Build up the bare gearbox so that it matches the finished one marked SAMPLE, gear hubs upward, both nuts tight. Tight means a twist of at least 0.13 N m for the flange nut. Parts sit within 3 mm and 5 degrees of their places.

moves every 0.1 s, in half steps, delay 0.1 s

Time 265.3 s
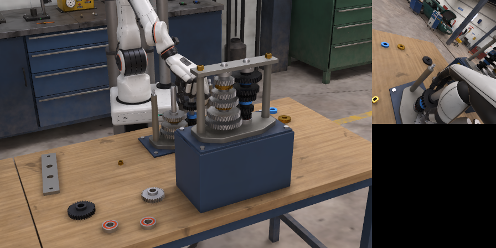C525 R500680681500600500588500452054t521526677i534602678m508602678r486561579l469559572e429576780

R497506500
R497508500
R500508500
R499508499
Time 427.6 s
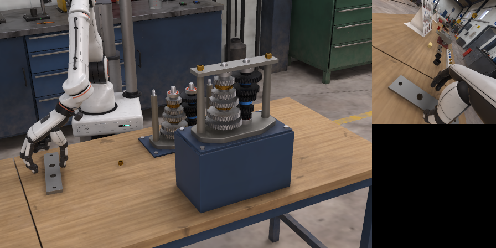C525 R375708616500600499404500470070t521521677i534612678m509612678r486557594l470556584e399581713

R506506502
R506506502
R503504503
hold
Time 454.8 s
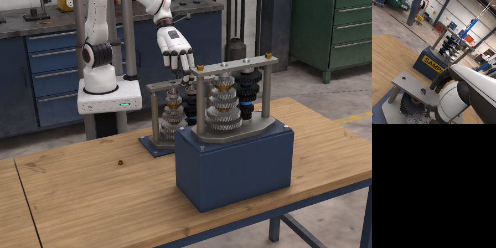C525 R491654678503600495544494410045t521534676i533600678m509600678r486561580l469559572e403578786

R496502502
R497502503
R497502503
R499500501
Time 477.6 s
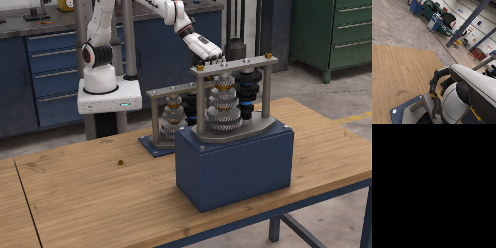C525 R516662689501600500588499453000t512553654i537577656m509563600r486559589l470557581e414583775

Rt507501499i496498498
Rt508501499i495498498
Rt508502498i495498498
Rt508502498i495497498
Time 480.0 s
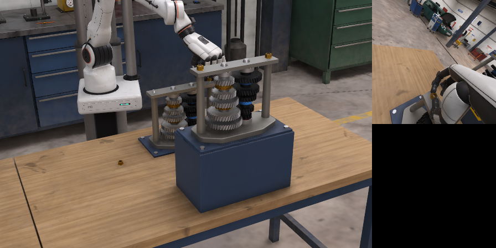C525 R516662689501600500588499453001t517550655i532580657m509563602r486559591l470557582e414583775

Rt507504498
Rt503499500i498501500
Rt502497500i499503500
Rt501495500i500505500
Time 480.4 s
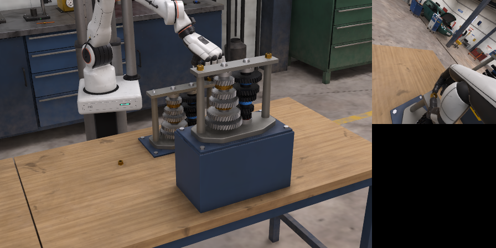C525 R517662689501600500588499453003t524548655i526582656m509563602r486559591l470557582e414583775

Rt498496500i502504500
Rt492499500i507501500
Rt488504500i511497500
Rt487506500i511494500
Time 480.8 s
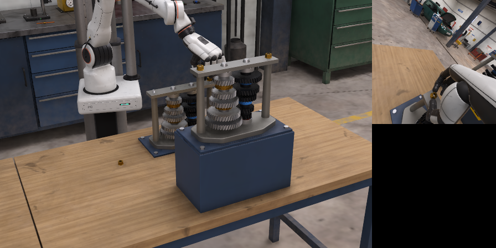C525 R516662689501600500588499453010t521543655i529587657m509563602r486559591l470557582e414583775

Rt492507499i506494499
Rt499506499i501494499
Rt504507499i496494498
Rt506506499i496494498
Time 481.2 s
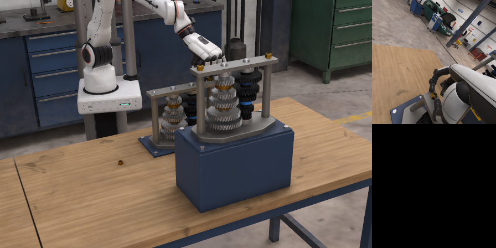C525 R516662689501600500588499453000t509551654i539579656m509563602r486559591l470557582e414583775

Rt505503500i497496499
Rt505502499i497497499
Rt506501499i496498498
Rt506501499i495498498
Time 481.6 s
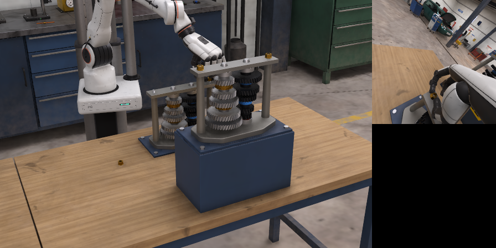C525 R516662689501600500588499453000t513553654i537578656m509563602r486559591l470557582e414583775

Rt507501498i495498498
Rt508502498i495498498
Rt508503498i495497498
Rt508503498i496497498
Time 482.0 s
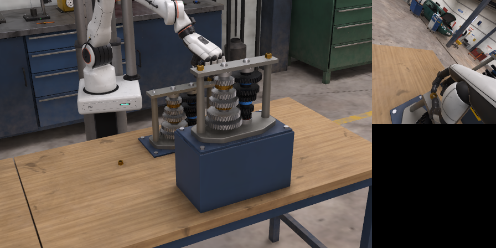C525 R516662689501600500588499453001t518549654i531581656m509563602r486559591l470557582e414583775

Rt506504498i497496498
Rt502498500i498502500
Rt501495500i500505500
Rt500495500
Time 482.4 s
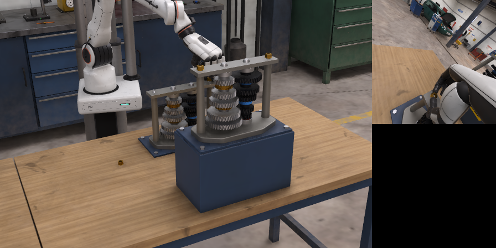C525 R516662689501600500588499453004t524548654i526582656m509563602r486559591l470557582e414583775

Rt495497500i505502500
Rt490502500i510498500
Rt487506500i512495500
Rt490507500i508494500
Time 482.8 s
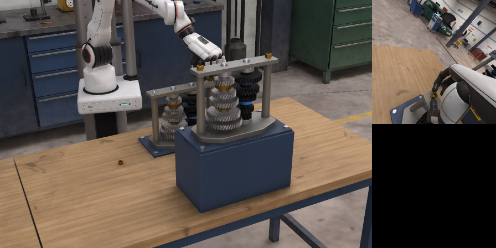C525 R516662689501600500588499453009t519544654i532586657m509563602r486559591l470557582e414583775

Rt496506500i503494499
Rt502506499i498494498
Rt505507499i496494498
Rt505504499i496496499
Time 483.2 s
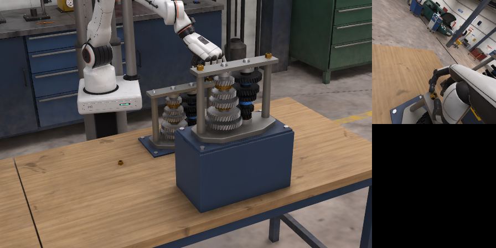C525 R516662689501600500588499453000t510552654i539578656m509563602r486559591l470557582e414583775

Rt505503499
Rt505502499i496497499
Rt506502499i496498498
Rt507501499i495498498
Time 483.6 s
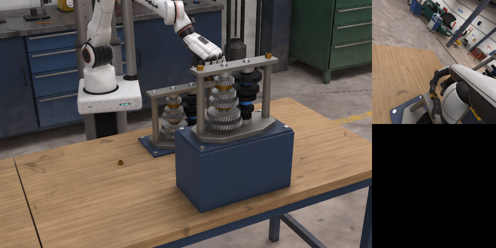C525 R516662689501600500588499453000t513552655i536578657m509563602r486559591l470557582e414583775

Rt508502498i495498498
Rt508502498i494498498
Rt508503498i495497498
Rt507504498
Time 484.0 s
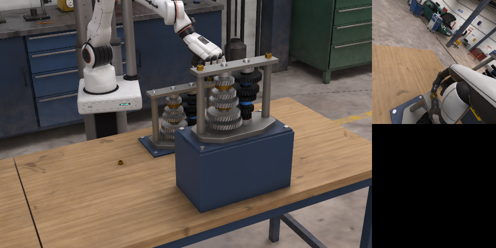C525 R516662689501600500588499453002t519549655i530581657m509563602r486559591l470557582e414583775

Rt503499499i498501499
Rt501496499i499504499
Rt501495500i500505500
Rt497497500i503504500
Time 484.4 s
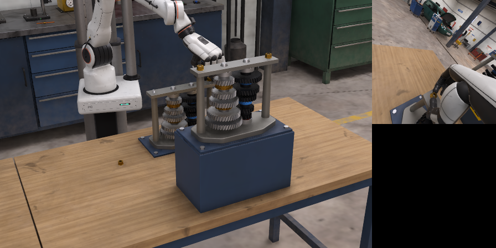C525 R516662689501600500588499453005t524547654i526583656m509563602r486559591l470557582e414583775

Rt492500500i508500500
Rt487504500i511496500
Rt488506500i510494500
Rt494506500i506494500
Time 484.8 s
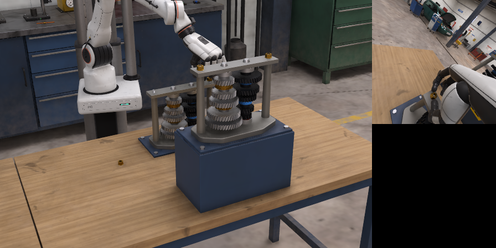C525 R516662689501600500588499453008t516545654i534585656m509563602r486559591l470557582e414583775

Rt500506499i500494499
Rt504507499i496493499
Rt505506499i495494499
Rt505503500i497496499
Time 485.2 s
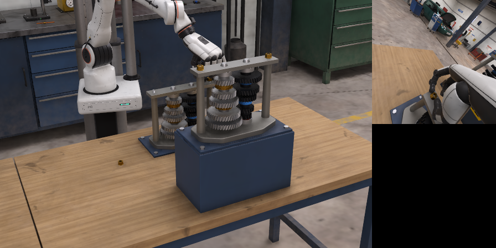C525 R516662689501600500588499453000t511553654i538578656m509563602r486559591l470557582e414583775

Rt506502499i497497498
Rt506502499i496498498
Rt507502498i495498497
Rt508502498i495498498
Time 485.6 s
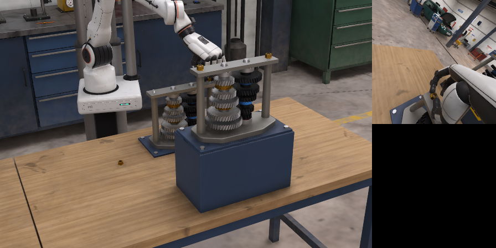C525 R516662689501600500588499453000t514552655i536579657m509563602r486559591l470557582e414583775

Rt508502498i495498498
Rt508503498i495497498
Ri496496498
Rt505504498
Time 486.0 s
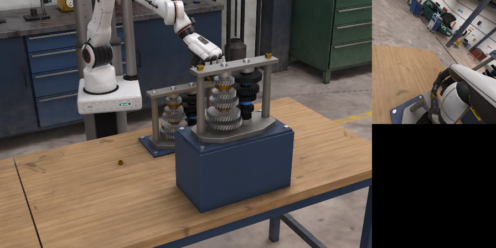C525 R516662689501600500588499453002t521549655i529582657m509563602r486559591l470557582e414583775

Rt502497499i499502499
Rt501495499i499505499
R497498503499500501500t499495500i501505500
Rt494498500i506502500
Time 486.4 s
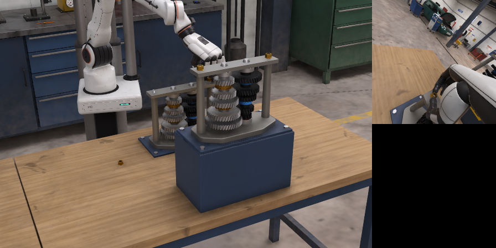C525 R516662689501600500588499453006t524546654i526584656m509563602r486559591l470557582e414583775

R499498501t489503500i511498500
Rt487506500i512494500
Rt491507500i507494500
Rt497506500i501494499
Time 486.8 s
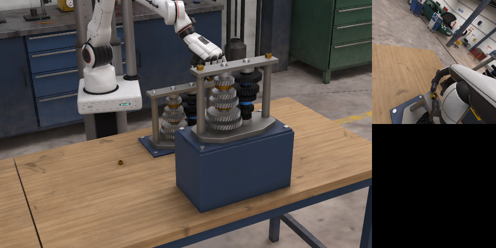C525 R516662689501600500588499453006t513547654i537584656m509563602r486559591l470557582e414583775

Rt503506499i497494498
Rt506506499i496493498
Ri496496499
Rt505503499
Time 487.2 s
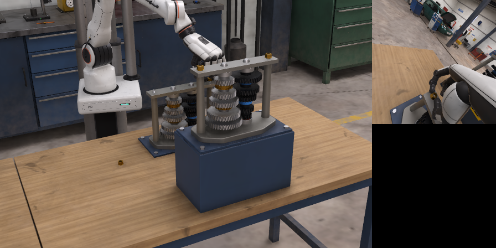C525 R516662689501600500588499453000t511553654i538577655m509563602r486559591l470557582e414583775

Rt505502499i496498499
Rt506501499i496498498
Rt507501498i495499498
Rt508502498i495498498
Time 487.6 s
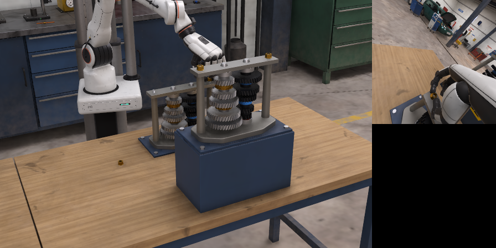C525 R516662689501600500588499453000t514551655i534579657m509563602r486559591l470557582e414583775

Rt508503498i495498498
Rt508503498i496497498
hold
Rt503498500i498501500
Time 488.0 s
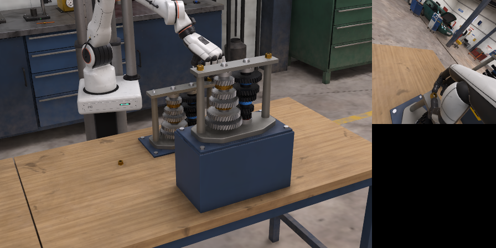C525 R516662689501600500588499453003t521549654i527582656m509563602r486559591l470557582e414583775

Rt501496500i499504500
Rt500495500i500505500
Rt496497500i504503500
Rt491501500i509499500
